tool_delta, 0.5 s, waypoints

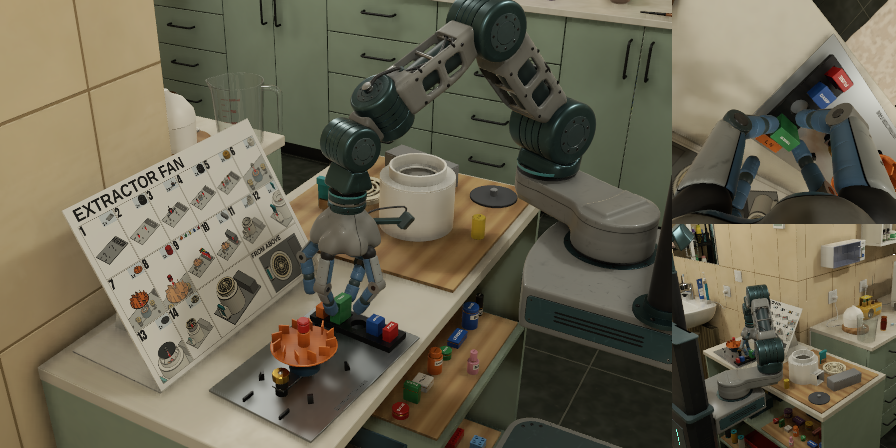R -1 742 1124, -6 100 -7, -58 -9 -81, 30, tips 0 -22 159, 33 0 158, 0 27 161, -62 0 157. Base. Camera 797, -1 47 88, 100 1 0

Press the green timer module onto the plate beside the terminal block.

R500500504500500500485t500500498i500500500m500493498r500500500 B500500500
